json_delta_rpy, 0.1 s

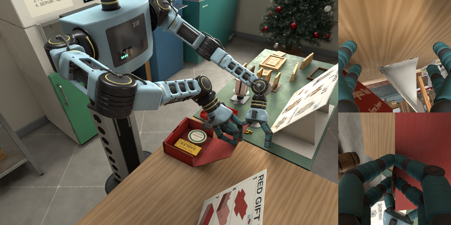R 571 -14 994, 68 1 -73, -73 -2 -68, 0, tips 19 -5 129, 19 4 131, -19 5 130, -19 -8 131. L 610 108 886, 20 -64 -74, 97 2 25, 98, tips 18 58 131, 19 -57 131, -19 -57 131, -19 57 131. Base. Camera 718 -563 1578, -47 60 -65, 82 57 -6

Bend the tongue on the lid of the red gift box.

{"right": {"position": {"x": 2.6, "y": -0.1, "z": -5.1}, "rotation": {"roll": 0.3, "pitch": -3.7, "yaw": 0.0}}}
